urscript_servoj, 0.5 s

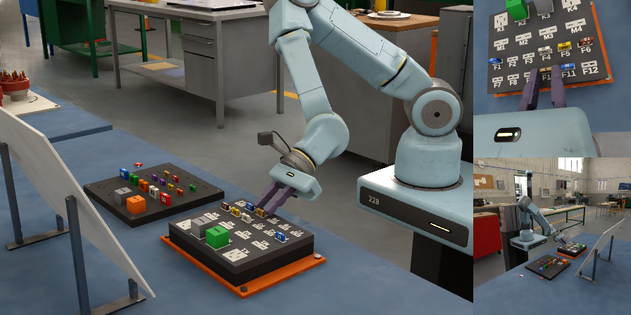R joints 45 49 57 139 42 -68 151, 556 -5 63, 84 0 -53, 0 -100 0, 19. Torso joints 509. Base. Camera 1204 792 537, -56 -75 -35, -80 60 -2
servoj([0.7876, 0.8633, 0.9922, 2.4345, 0.7346, -1.1913, 2.6328])
rq_move(187)
set_torso([0.509])
set_base([0.000, 0.000, 0.0000])

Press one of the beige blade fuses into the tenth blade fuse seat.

servoj([0.8008, 0.8357, 1.0056, 2.4347, 0.7398, -1.1607, 2.6234])
rq_move(163)
